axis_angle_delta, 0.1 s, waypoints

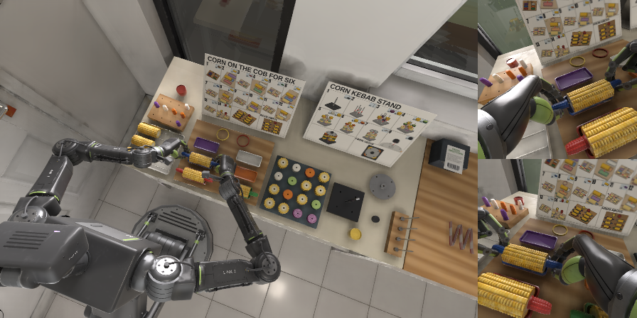R 473 -187 46, 3 51 -86, 100 -3 2, 10, tips 11 33 124, 23 58 125, 5 58 125, -10 43 56, -22 42 51. L 470 -40 47, 0 -42 -91, -100 0 0, 10, tips 11 -33 124, 23 -58 126, 5 -58 125, -10 -42 57, -22 -42 51. Base. Camera 241 -380 1159, 25 9 -96, 33 -94 0

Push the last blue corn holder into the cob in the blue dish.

right position: -0.2 1.4 0.0; rotation: 0.78 0.04 0.63 0.9; gripper: 0.0; thumb: 0.7 2.9 -1.2; index: -0.2 -1.5 -0.6; middle: 0.1 -1.1 -0.5; ring: -0.1 -0.1 0.0; little: 0.0 0.0 0.0
left position: -0.2 -1.3 0.0; rotation: -0.95 0.11 -0.29 1.3; gripper: 0.0; thumb: 0.7 -3.1 -1.3; index: -0.2 1.6 -0.7; middle: 0.1 1.2 -0.6; ring: 0.0 -0.1 -0.1; little: 0.1 0.1 0.1
base: 0.0 0.0 0.0
